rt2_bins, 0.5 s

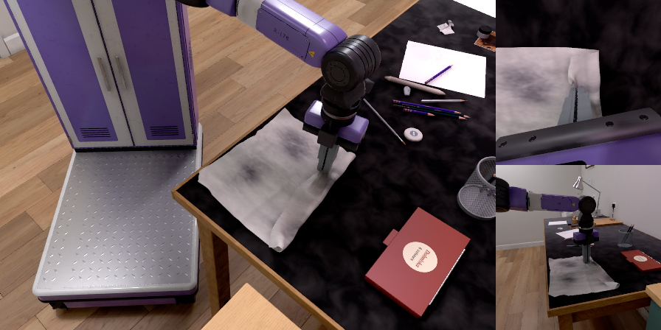R 366 580 764, 0 -1 -100, 55 84 -1, 2. Camera 920 382 1436, -64 4 -77, 5 100 1

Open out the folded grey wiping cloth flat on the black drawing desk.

0 131 136 155 128 128 123 255
